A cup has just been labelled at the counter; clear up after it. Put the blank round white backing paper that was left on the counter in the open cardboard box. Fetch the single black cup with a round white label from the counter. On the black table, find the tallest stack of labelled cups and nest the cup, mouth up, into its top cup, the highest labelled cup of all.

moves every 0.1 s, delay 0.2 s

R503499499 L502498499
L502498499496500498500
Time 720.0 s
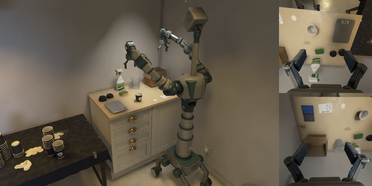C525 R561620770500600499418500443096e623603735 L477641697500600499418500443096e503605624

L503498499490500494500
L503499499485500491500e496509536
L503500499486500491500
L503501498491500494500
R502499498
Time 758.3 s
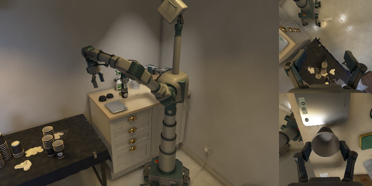C525 R457698694500600500453500588073e526658734 L429621540525597495478500402096e489587514

B504503507
B508506516
B514510526
B519513535
B523516543
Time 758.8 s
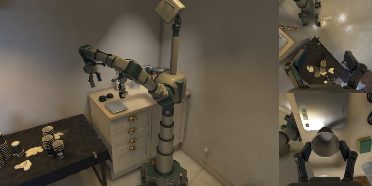C525 R452698691499600499450500587073e515658730 L429619537524597495481499402096e487587509

B528519552
B531522559
B534523564
B537525570
B540526574
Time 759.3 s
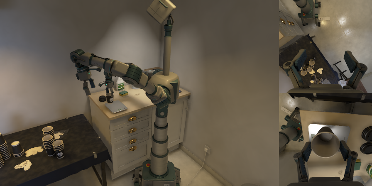C525 R420698660500600500435500576073e472658709 L426620504525597500500500400096e491587487

B542528578
B543530581
B543531582
B543531582
B542530580
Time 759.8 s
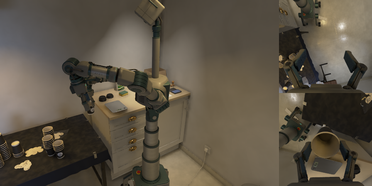C525 R381699600501600500414501551073e420658667 L436620454524597508532500405096e502587460

B541529578
B540528575
B538526571
B534523564
B531521559
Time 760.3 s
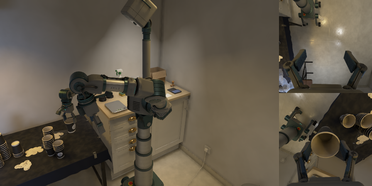C525 R366698536500600500403500524073e383658613 L460620412520597515558500418096e521587438

B528519552
B524516544
B519513536
B515509528
B510506518
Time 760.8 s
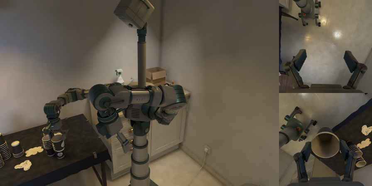C525 R366698493500600500400500506073e368658573 L482620389517597518572500430096e536587426

B504503508
hold
hold
hold
hold
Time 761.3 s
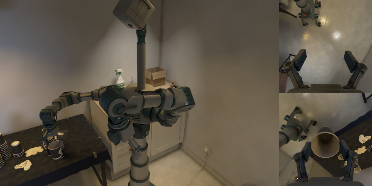C525 R366698487500600500400500502073e366658566 L486620387517597518574500433096e539587425

hold
hold
hold
hold
hold
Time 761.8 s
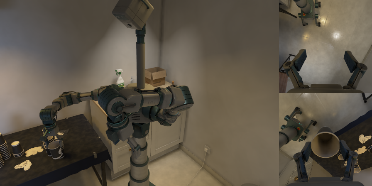C525 R366698487500600500400500502073e366658565 L486620387517597518574500433096e539587425

R496499509
R491499518
R485499529
R480500537
R476501544
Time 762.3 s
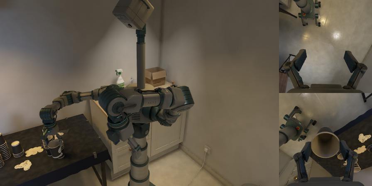C525 R363698491500600500400500502073e366658572 L486620386517597519574500433096e539587425

R475501548
R474500548
R475500547
R474500548
R474500548
